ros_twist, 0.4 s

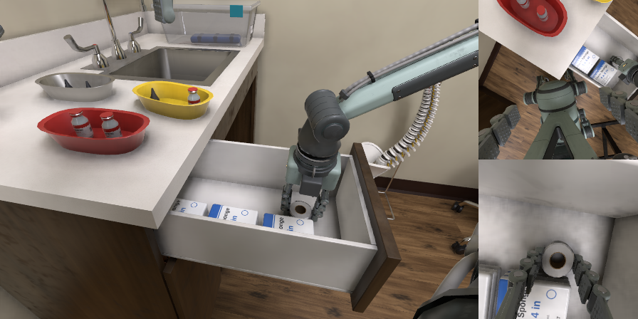R 362 -347 709, 12 -13 -98, -74 -67 0, 46. L 402 -68 1069, 0 0 -100, 0 -100 0, 116. Camera 141 -47 1104, 67 -44 -60, -55 -84 0

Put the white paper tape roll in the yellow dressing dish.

right_twist: {linear: {x: 0.016, y: -0.001, z: 0.085}, angular: {x: 0.00, y: 0.00, z: 0.00}}
right_gripper: {position: 0.040}
left_twist: {linear: {x: 0.000, y: 0.000, z: 0.000}, angular: {x: 0.00, y: 0.00, z: 0.00}}
left_gripper: {position: 0.116}
